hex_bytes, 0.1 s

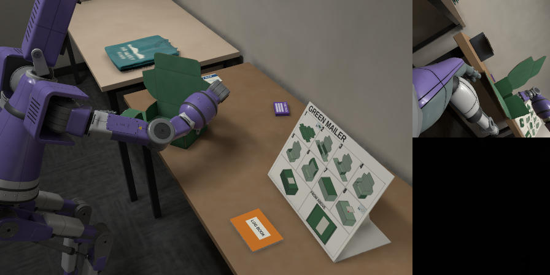R -110 1001 1484, -1 100 -1, -86 0 51, 3, tips 14 39 124, 20 57 125, 5 57 124, -13 58 122. L -527 1058 1705, 73 -14 -67, -67 0 -74, 96, tips 15 12 123, 21 -106 124, 4 -106 125, -12 -107 121. Base. Camera 1818, -4 57 82, 100 7 0

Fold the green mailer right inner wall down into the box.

800800800800800800FF18108008008008008008008008007F77E97FF7D97EB8B38107FF803000800800800800800800800800800800800800800800800
